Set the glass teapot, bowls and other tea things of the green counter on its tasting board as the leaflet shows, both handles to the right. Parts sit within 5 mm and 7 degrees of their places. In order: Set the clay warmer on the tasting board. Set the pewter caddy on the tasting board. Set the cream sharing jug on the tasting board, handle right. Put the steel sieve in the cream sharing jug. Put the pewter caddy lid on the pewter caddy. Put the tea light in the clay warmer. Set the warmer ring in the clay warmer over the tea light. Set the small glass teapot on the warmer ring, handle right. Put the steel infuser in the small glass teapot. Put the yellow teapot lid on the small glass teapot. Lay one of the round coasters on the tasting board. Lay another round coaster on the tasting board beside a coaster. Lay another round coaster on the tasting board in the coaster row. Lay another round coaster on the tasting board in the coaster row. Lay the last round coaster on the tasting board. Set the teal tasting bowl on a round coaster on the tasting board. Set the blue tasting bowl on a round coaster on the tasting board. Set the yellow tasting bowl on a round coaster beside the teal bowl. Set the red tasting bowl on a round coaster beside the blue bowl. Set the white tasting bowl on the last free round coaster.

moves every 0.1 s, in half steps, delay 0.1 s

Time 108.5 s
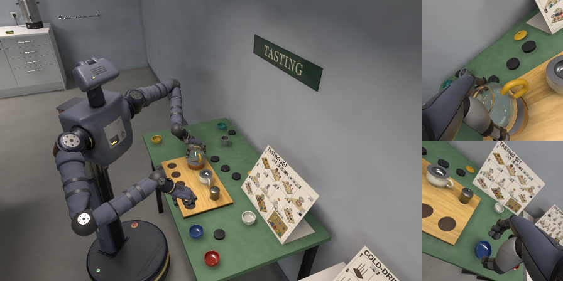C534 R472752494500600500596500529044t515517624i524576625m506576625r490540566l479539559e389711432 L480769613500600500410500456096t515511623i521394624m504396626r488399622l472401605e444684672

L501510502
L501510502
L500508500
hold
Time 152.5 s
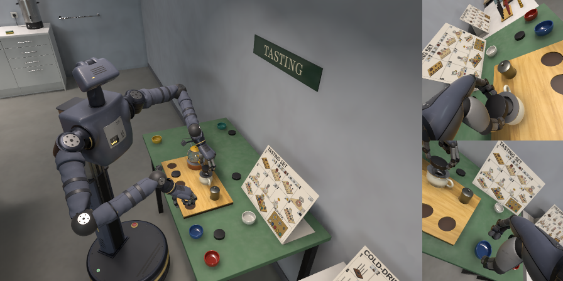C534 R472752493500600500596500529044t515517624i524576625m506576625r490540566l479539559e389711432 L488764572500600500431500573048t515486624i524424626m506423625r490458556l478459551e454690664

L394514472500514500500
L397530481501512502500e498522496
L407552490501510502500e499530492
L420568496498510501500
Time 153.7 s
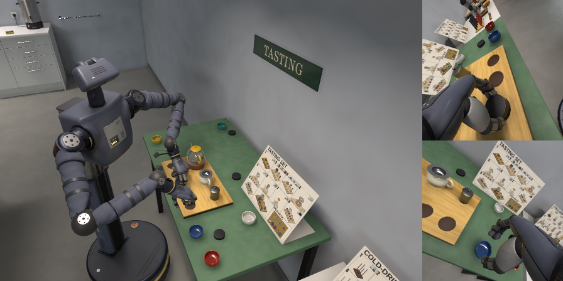C534 R472752494500600500596500529044t515517624i524576625m506576625r490540566l479539559e389711432 L458783568500600500441500580048t515486624i524424626m506423625r490458556l478459551e452702662

L502512499
L500510500
L500508500
L500508500
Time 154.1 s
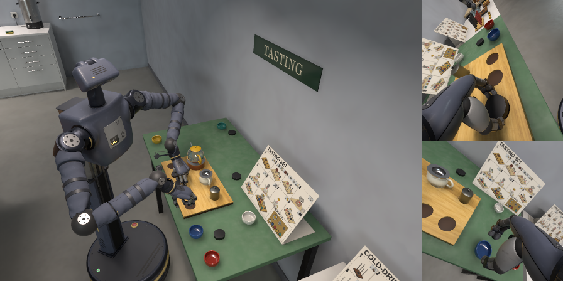C534 R472752494500600500596500529044t515517624i524576625m506576625r490540566l479539559e389711432 L459785568500600500441500580048t515486624i524424626m506423625r490458556l478459551e452703661

hold
hold
hold
L500498500t500490499i499505499m500505499
L500496500t500501500i500501500m500501500
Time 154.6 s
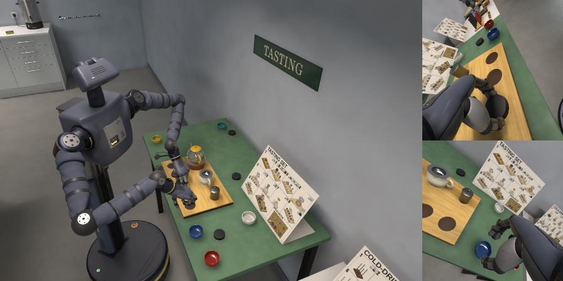C534 R472752494500600500596500529044t515517624i524576625m506576625r490540566l479539559e389711432 L459786568500600499441500580049t515487624i524424626m506423626r490458556l478459551e452703661

L500496500t500501500i500498500m500498500
L500492500t500502500i500497500m500497500
L500470500t500503500i500496500m500496500
L505448502t501500500i500499500m500499500r500500501
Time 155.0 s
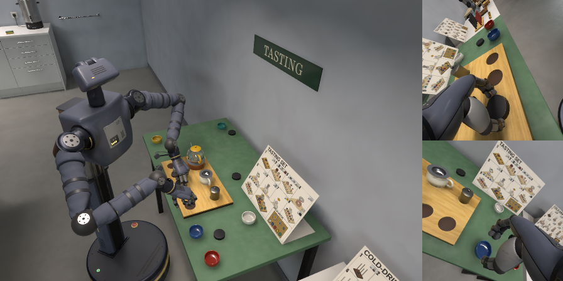C534 R472752494500600500596500529044t515517624i524576625m506576625r490540566l479539559e389711432 L459783568500600499441500580055t515490624i524421626m506420626r490458556l478459551e452702662

L529434508502498499500t500507500i500490500m500492500r500502503l501502503
L555430514t500508500i500488500m500490500r500502506l500502505
L575434519500496500500t500507500r500501504l500501504
L587440523500494500500r500500503l500500502
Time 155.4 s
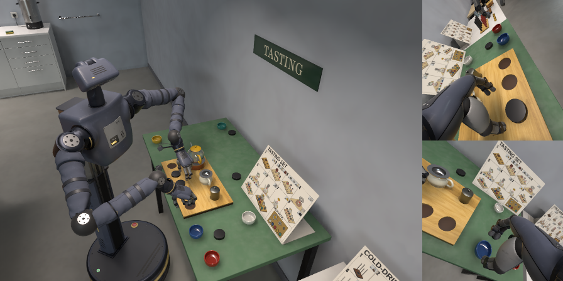C534 R472752493500600500596500529044t515517624i524576625m506576625r490540566l479539559e389711432 L469768571500600500439500579073t515497624i524409626m506410626r490460561l478460555e451692666

L592444525500494500500r500500502l500500502
L592446525500494500500r500500502
L597460525500494500500r500500502e504476500
L601480526500494500500r500500502l501500502e512486493
